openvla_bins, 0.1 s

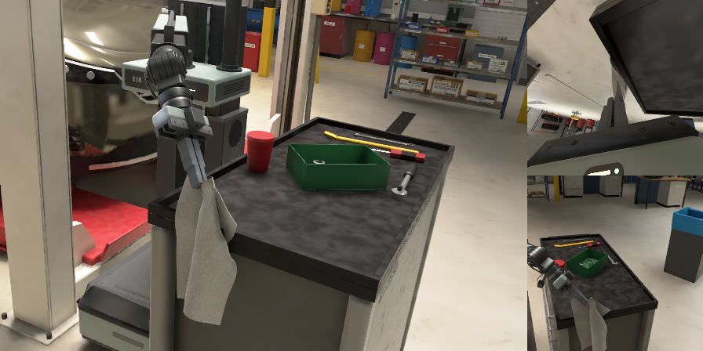R -122 10 955, 30 89 -35, 61 11 79, 2. Camera 1414, 9 -93 -36

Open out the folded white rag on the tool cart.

131 131 126 126 110 131 0
